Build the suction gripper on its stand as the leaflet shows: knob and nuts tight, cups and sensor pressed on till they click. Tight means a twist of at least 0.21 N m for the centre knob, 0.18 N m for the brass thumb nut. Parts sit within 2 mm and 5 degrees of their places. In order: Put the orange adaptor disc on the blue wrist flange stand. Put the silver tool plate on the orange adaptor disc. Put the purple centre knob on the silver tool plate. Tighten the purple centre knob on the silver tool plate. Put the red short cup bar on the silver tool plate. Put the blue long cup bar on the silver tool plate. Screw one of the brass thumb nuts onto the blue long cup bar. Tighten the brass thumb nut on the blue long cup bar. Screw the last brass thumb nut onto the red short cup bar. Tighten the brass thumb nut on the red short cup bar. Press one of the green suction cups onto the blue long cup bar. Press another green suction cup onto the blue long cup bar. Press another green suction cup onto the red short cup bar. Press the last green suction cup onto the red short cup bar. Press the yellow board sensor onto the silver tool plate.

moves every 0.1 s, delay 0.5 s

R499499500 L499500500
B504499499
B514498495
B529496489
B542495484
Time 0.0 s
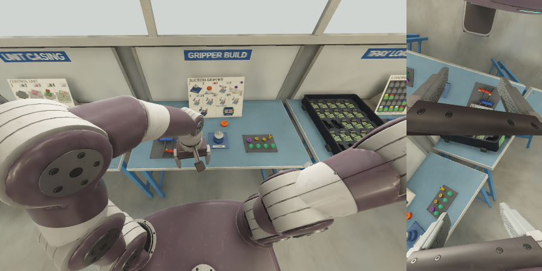C553 R613649310539574555567518428094e562543272 L487634316499600499401499486094e456535270

L498501508 B553493481
B560492479
B562491477
B561491477
B556492479
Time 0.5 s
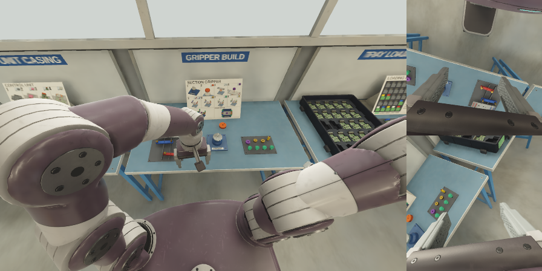C552 R613648312539573556567519429094e562543274 L487634317499600500401499486094e456535272

B547493483
B535495487
B522497492
hold
hold
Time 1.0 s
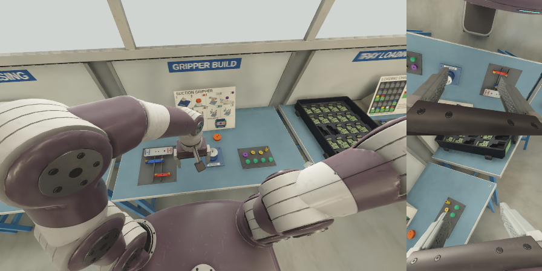C553 R614649310539574555567518428094e563543268 L487634315499600499401499486094e456535266

hold
hold
R499500503
hold
hold
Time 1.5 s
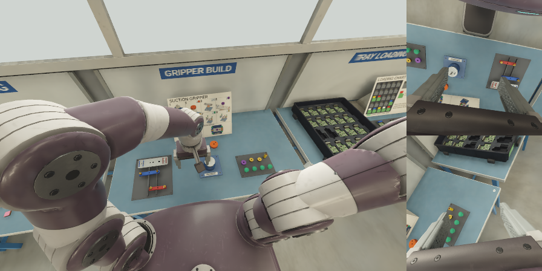C553 R613649309539574555567518428094e562542270 L487634314499600499401499486094e456535268

hold
hold
hold
R493499507499499501480 L494500499500496498500
R486499517497499502500 L489502499500491496500
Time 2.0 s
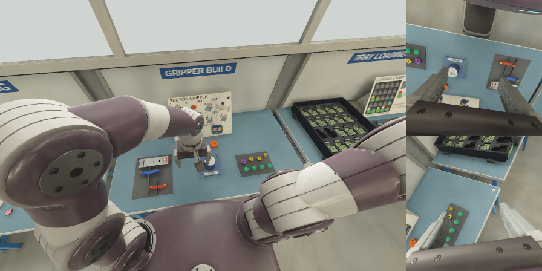C553 R613649310539574555567518428094e562543271 L487634316499600499401499486094e456535270

R478499527495498503500 L485503499500487495500
R471500533494498504500 L483503499501485495500
R467500539494497504500 L482503498501484494500
R465500542493496505500 L482503497500482493500
R464501543493496505500 L481503498500482493500
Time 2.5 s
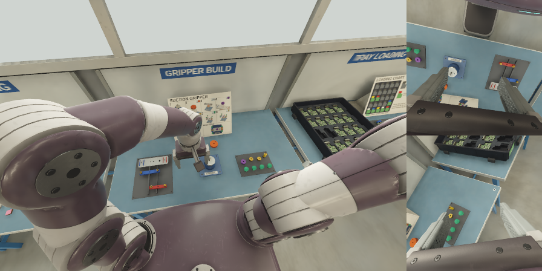C553 R612649312538575555568518429094e562542273 L485634316501600499402501482094e455535270

R465504541494497504500 L482502499500483494500
R472506530 L486502499501487496500
R481506518499498501500 L491501498500492497500
R486505511 L494500498500494498500
R487506509500499501500 L495500498500495499500
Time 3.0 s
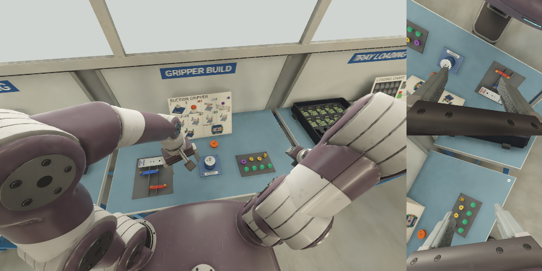C553 R598649331530583546569514429074e554541279 L478636315512599502412512455094e450534266

R487506510500499501500 L494501499500495499500
R487506510 L494501499500495498500
R486506510 L493501500501495498500
R484509510500500499500e498505510 L492501499501494498500e498500496
R482511511500500498500e498505514 L492500498500492497500e499495501
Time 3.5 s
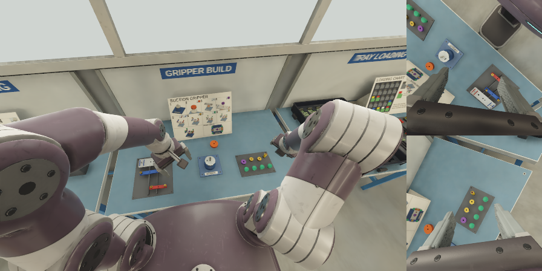C553 R587652344527586543571512430074e548546283 L472637314518598505423518439094e447534263

R480515515501499497500e497509517 L491500499500492497500e499493503
R477519517502499497500e495517514 L491503499500492497500e498500499
R474518518503499498500e492518514 L488502500500490496500e497501496
R468523521502499497500e490521521 L484502498500486495500e497500495
R462528525502499496500e486524530 L481503498501483494500e497501494
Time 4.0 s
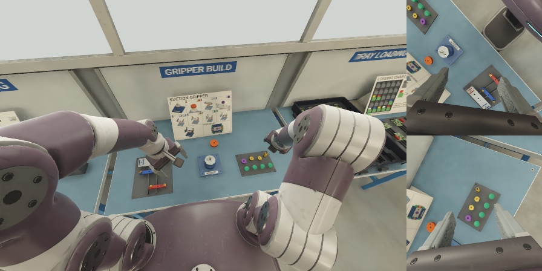C553 R581653348527587542571511431074e546550283 L469637314521597508430521432094e446534260

R460528527503499496500e482525534 L480503498501482493500e497500495
R460529527503499496500 L480504499500481493500
R460529528503499496500 L480503499500481494500
R460529528503499496500 L480503498500482494500
R461528527503498496500 L481503498500482494500
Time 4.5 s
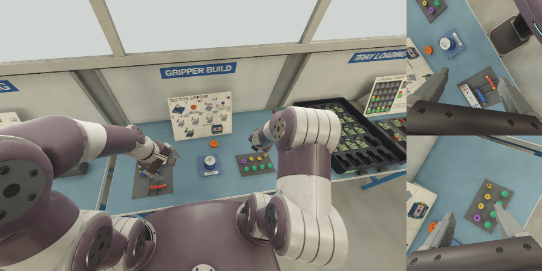C553 R568665359532584544573508432074e543557293 L463638314527595513447526419094e445533260

R461528526503498496500 L481503498500482494500
R461528526502498496500 L480503498500482494500
R462527525502499496500 L480503498501482494500
R465525523503499496500 L480503498501482493500
R468523521503499497500 L480503498500482493500
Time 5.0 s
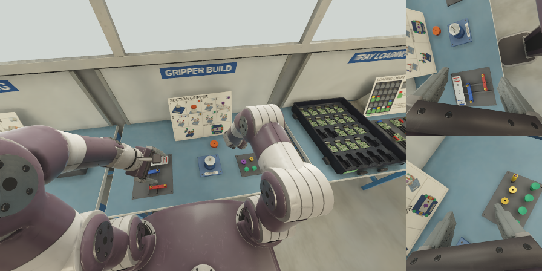C553 R547680374538579548574505433074e532571311 L453640313534591523480531407094e444533258

R472521519502498498500 L480503498500482494500
R476519516501499498500 L481503497500482494500
R480517513501499498500 L481503497500482494500
R485516510501499499500 L481503498500482494500
R490516507501499499500 L480503498500482494500
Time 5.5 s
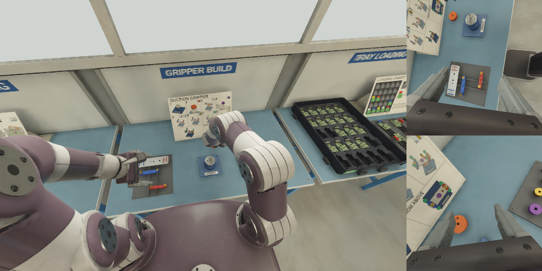C553 R529694387543574552576502435074e517590323 L443642313535586536516532407094e442534259

R494514504 L480503498500482493500
R498511501 L480503498501482493500
R501507499 L480503498501482494500
L480502497500482494500
L480502497500482494500
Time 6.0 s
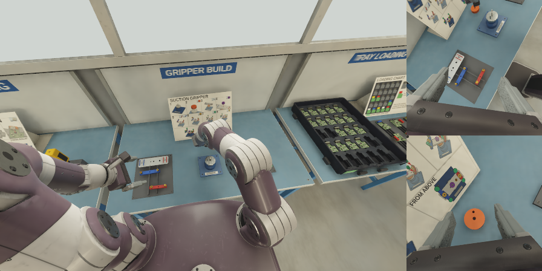C553 R518704395545571554577500436074e508604328 L432644313532582547549528417094e438535261

L480503498500482494500
L480503498500482494500
L480503497500482493500
L479503497501481493500
L479502497501481494500
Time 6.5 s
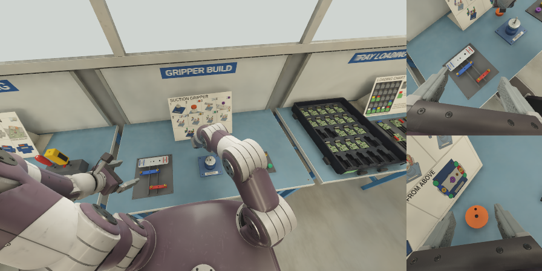C553 R517708396545571554577500436074e507610329 L422645312525578557576520438094e432537262

L481502497500482494500
L483502497500484494500
L484502498500486495500
L486502498500488496500
L491501498500491498500
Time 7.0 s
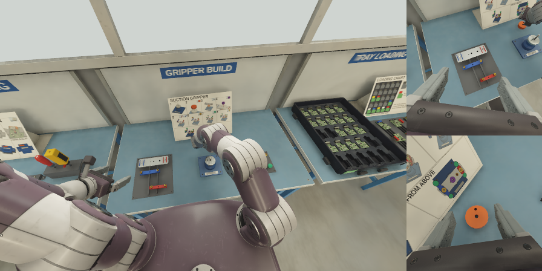C553 R517708396545571554577500436074e507610329 L410647312515575564594510467094e425539263

hold
hold
hold
Le503503498
hold
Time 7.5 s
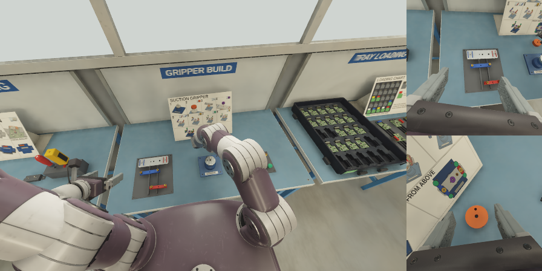C553 R517708396545571554577500436074e507610329 L401649311505575566600500492094e421541263

R501499499
hold
R502499499
hold
R501499499
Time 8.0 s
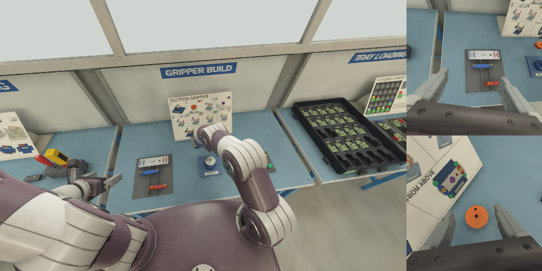C553 R517708396545571554577500436074e507610329 L401649311504575567600500494094e421541263

R501500499
R503505502
R505511505
R506517506
R506519506501500500500
R505518504
R503515502
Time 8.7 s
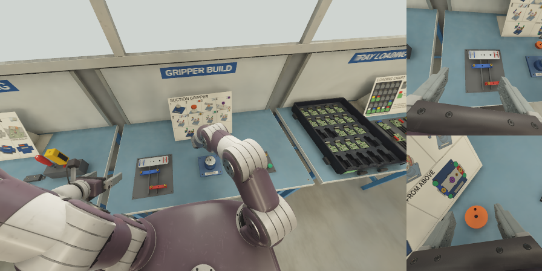C553 R517708396545571554577500436074e507610329 L401649311504575567600500494094e421541263

R501511500
R501507499500500501500
R501503499
hold
hold
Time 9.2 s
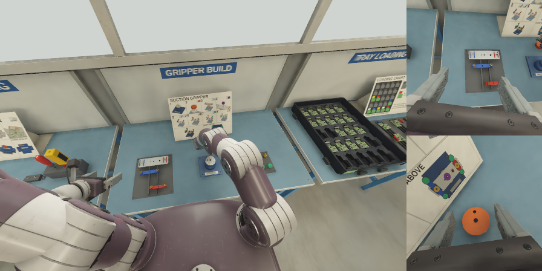C553 R520717399546570554577500436074e509619330 L401649311504575567600500494094e421541262

R501499499501500500460
R501499499500500500460
R500499499500500500460
R501500499500500500490
R501500499500500500490
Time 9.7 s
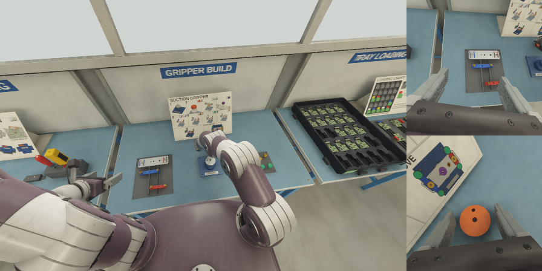C553 R520720399545571554577500436074e509622331 L401649311504575567600500494094e421541263

R501499499500500500490
hold
hold
hold
hold
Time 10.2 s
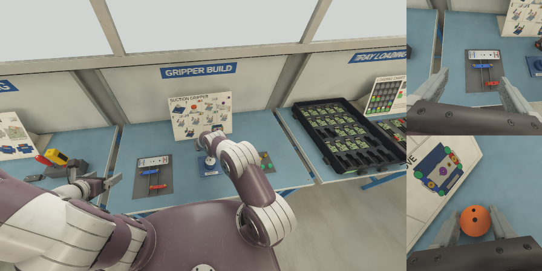C553 R520720399545570555577500436055e509623331 L401649311504575567600500494094e421541263

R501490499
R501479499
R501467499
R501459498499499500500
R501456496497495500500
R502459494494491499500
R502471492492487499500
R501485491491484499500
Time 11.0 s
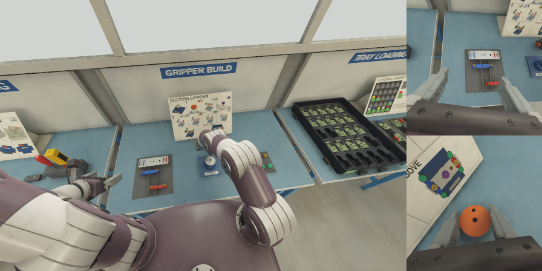C553 R520717399545571555577500436055e509619330 L401649311504575567600500494094e421541262

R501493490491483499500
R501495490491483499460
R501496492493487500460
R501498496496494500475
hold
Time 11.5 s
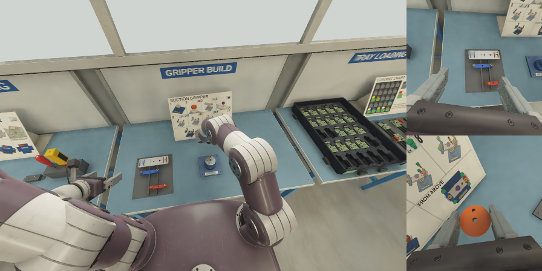C553 R520698397539574555584496446055e512597328 L401649311504575567600500494094e421541263

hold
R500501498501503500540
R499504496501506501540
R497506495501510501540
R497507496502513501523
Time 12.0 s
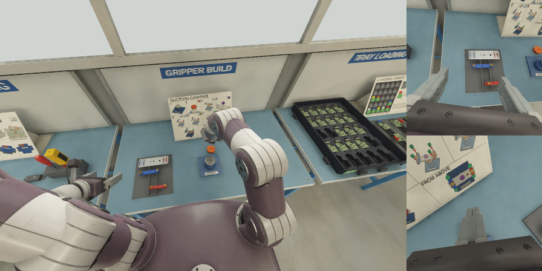C553 R519696394527581553594489469000e516590327 L401649311504575567600500494094e421541263

R496509495502515501500
R495511494502516502500
R495511494503517502500
R495510493503517501500
R496509493502516501500
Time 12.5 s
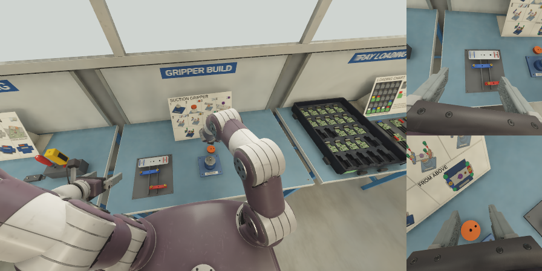C553 R519697393530581551592490461058e514592328 L401649311504575567600500494094e421541263

R496509494502515501500
R497509495502513501500
R497508495502511501500
R497506496502510501500
R498505496501509501500
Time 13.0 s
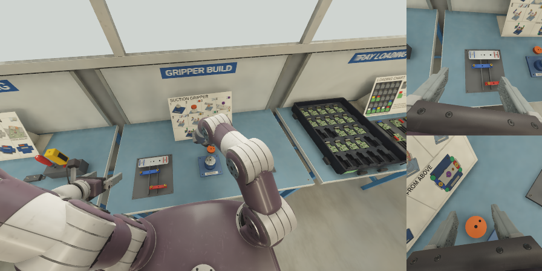C553 R516703390542579544577494436063e508599329 L401649311504575567600500494094e421541263

R498504497501508501500
R498503497501506501500
R499503497501505501500
R500502497501504501500
hold
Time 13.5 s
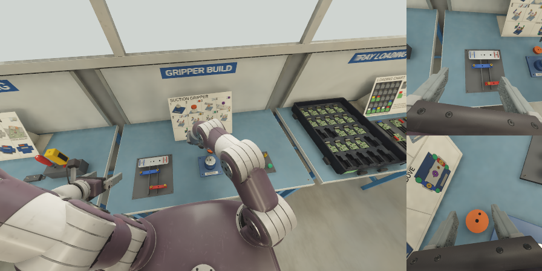C553 R514708388551579536560498420063e504606330 L401649311504575567600500494094e421541263

hold
hold
R504504501
R506509503
R506513503499500500500
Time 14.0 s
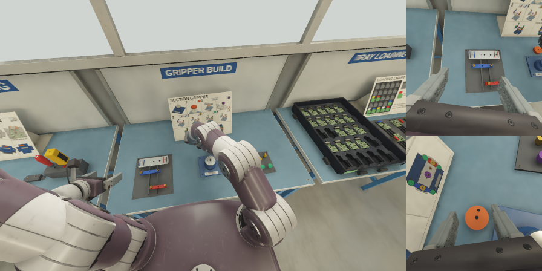C553 R513710387553579531550500414063e502610330 L401649311504575567600500494094e421541263

R504514502
R503514500500500500500
R501512500
R501510499
R501508499
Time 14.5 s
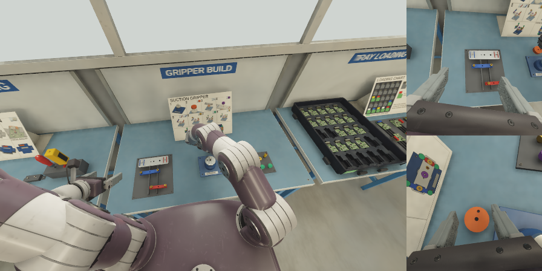C553 R514712388553579531550500413063e503612331 L401649311504575567600500494094e421541263

R501506499
R501504500
hold
R501500499
hold
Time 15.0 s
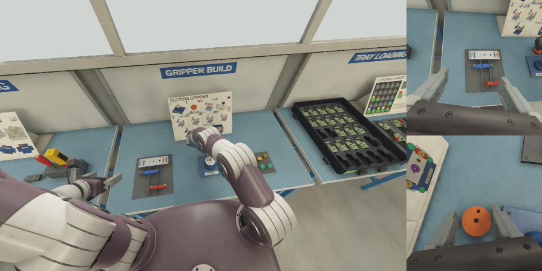C553 R515719388554579530550499413063e503619332 L401649311504575567600500494094e421541263

hold
R501499499500500500460
R501499499500500500460
R501500500500500500460
R501500500500500500490
R501500499500500500490
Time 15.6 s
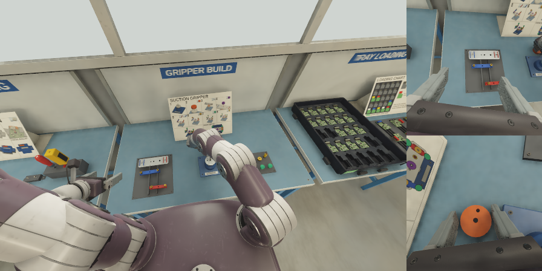C553 R515721388553579530550500413063e503621331 L401649311504575567600500494094e421541263

R501500499500500500490
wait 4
R501490499
R501479499
R501467499500498500500
R502463497498494500500
R502468497496489499500
R502479496495485499500
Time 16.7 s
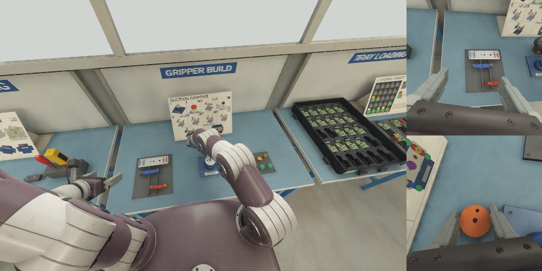C553 R515721388553579530550500413055e503621332 L401649311504575567600500494094e421541263

R502488497494483499500
R502492496494482500500
R502494496494482500500
R502494496494482500500
R502494496494481500500
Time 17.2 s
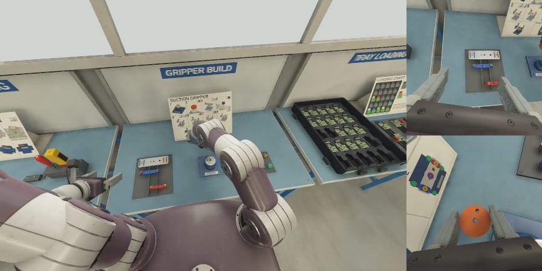C553 R515707387551580533558498418055e504605330 L401649311504575567600500494094e421541263

R501493496494481501500
R501494495494482501500
R501494495495482502500
R501495495495482503500
R502494494494482503500
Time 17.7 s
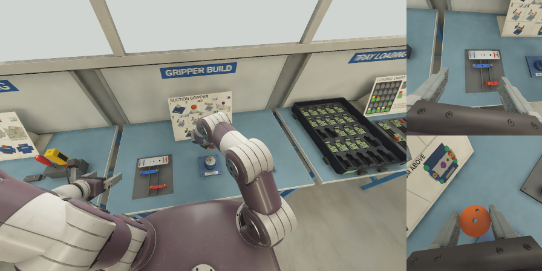C553 R515703386540583539580489442055e508596329 L401649311504575567600500494094e421541263

R502494494494482502500
R502494494495482502500
R501495494496482503500
R501495494496482504500
R501494494496482504500
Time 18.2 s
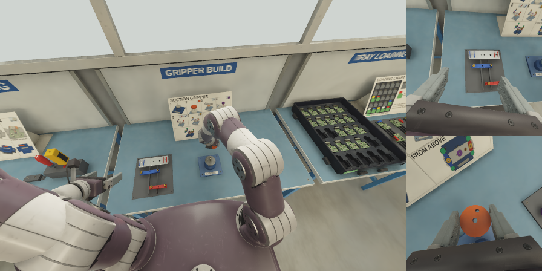C553 R515700384524588541595487473055e514588328 L401649311504575567600500494094e421541263

R501494493496481503500
R501495494497481503500
R501495494498482504500
R501495494499482505500
R502495493499481505500
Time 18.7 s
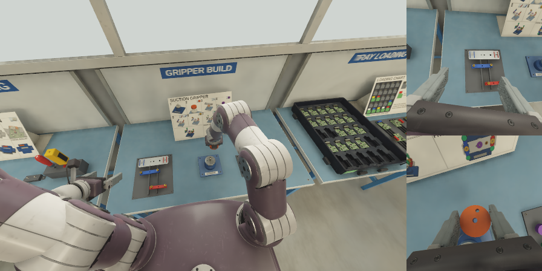C553 R515698381506592538599491507055e520583328 L401649311504575567600500494094e421541263

R501495494500481505500
R501495494501482506500
R501495494501482506500
R501496493501482505500
R501496493501481505500
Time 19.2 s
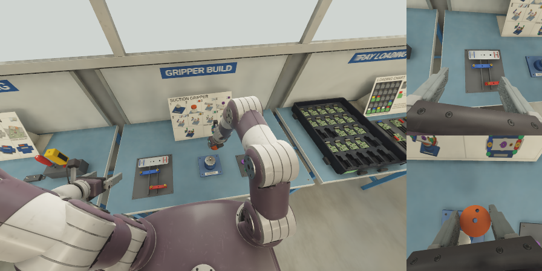C553 R515696379488594532592498539055e527579328 L401649311504575567600500494094e421541263

R501496493502481505500
R502496493502482505500
R501496493502482505500
R501496493502481505500
R502497493502481505500
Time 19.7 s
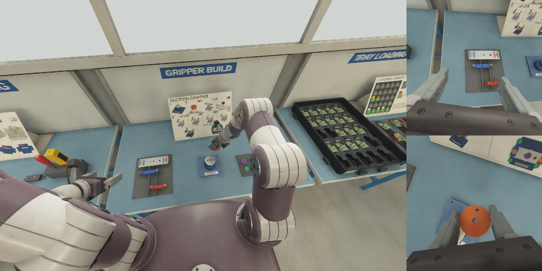C553 R515694376470592526573505568055e534579327 L401649311504575567600500494094e421541263

R502497493502482505500
R502496493502482505500
R501496493502481505500
R502497493502481504500
R502498492502481503500
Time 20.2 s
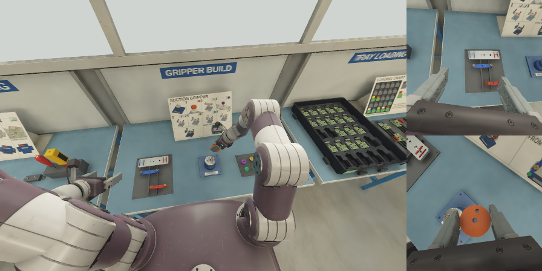C553 R515692373455588516546508589055e540581328 L401649311504575567600500494094e421541263

R502498493502482503500
R502497493501482503500
R502498493501482503500
R503498493502482502500
R503498494502483502500
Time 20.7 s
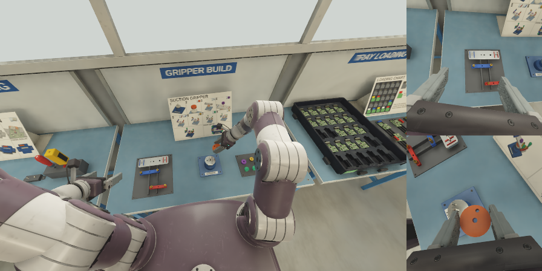C553 R516691369445583501512507599055e544585330 L401649311504575567600500494094e421541263

R502498494501485502500
R502498495501487502500
R502498495501489502500
R502498496501490501500
R501499496501491501500
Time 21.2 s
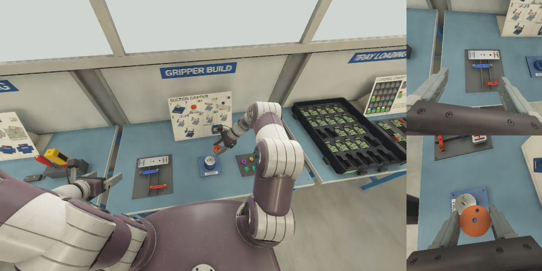C553 R517690366443581485479504598055e545588333 L401649311504575567600500494094e421541263

R501499497501493501500
R501499497501495501500
R501499497500496501500
hold
hold
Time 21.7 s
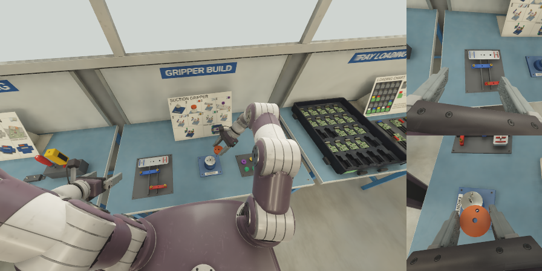C553 R518690364445579473457501590055e545591335 L401649311504575567600500494094e421541263

hold
hold
hold
hold
R499499499
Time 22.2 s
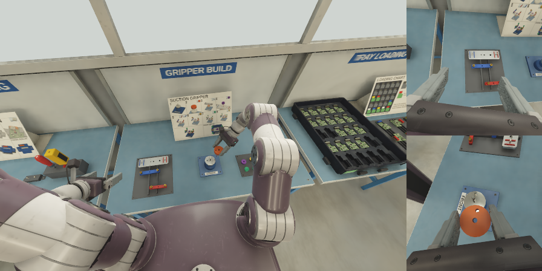C553 R518690363447579469449500586055e545592336 L401649311504575567600500494094e421541263

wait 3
R495500495
R488501491
R484502488
R484502488
R485502489
R487501491
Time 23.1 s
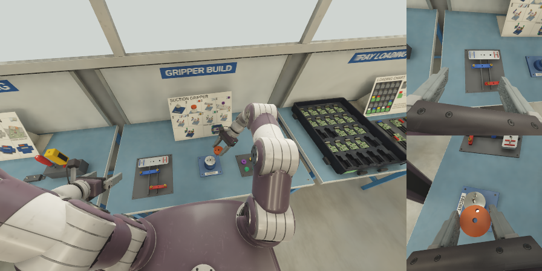C553 R518690363447579469449500586055e544592336 L401649311504575567600500494094e421541263

R489501492
R492502493
R495502496
R497502497
R499502498
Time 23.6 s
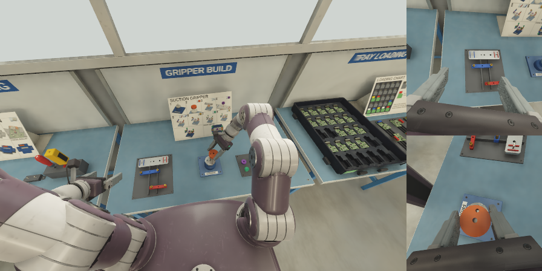C553 R510691358447579469449500586055e540590334 L401649311504575567600500494094e421541263

hold
R501499499
hold
hold
hold
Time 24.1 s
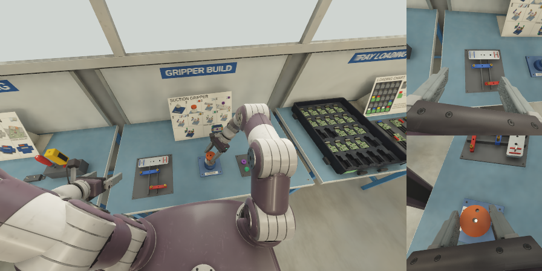C553 R506693356447579469449500586055e537590334 L401649311504575567600500494094e421541263

R501500500
R501502500
R500503499
R500504499
R501505499
R501505499
R501504499
R500504499
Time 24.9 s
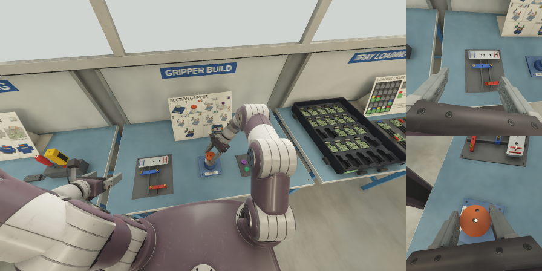C553 R506694356447579469449500586055e538591334 L401649311504575567600500494094e421541263

R500505500
R501505500
R501504499
R501504499
R501505499
